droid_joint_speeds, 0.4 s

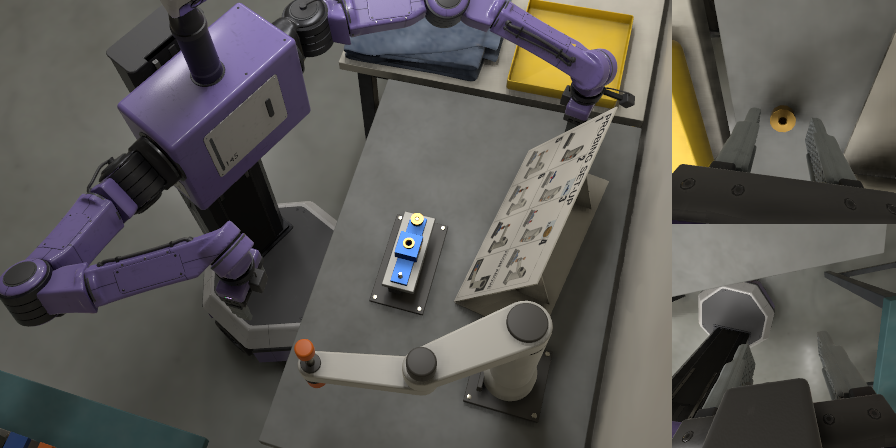R joints 140 69 58 131 -31 -111 69, 369 -240 1050, 0 0 -100, 42 -91 0, 68. L joints 95 57 60 46 -44 -87 -155, 559 580 857, 0 0 -100, 23 -97 0, 48. Torso joints 736. Base. Camera 950 -423 2361, -38 27 -89, 73 68 -10

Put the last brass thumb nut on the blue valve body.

[0.00, 0.00, 0.00, 0.00, 0.00, 0.00, 0.00, 0.28, -0.08, -0.03, -0.03, -0.05, 0.03, 0.09, 0.09, 0.49, 0.000, 0.000, 0.000, 0.000]
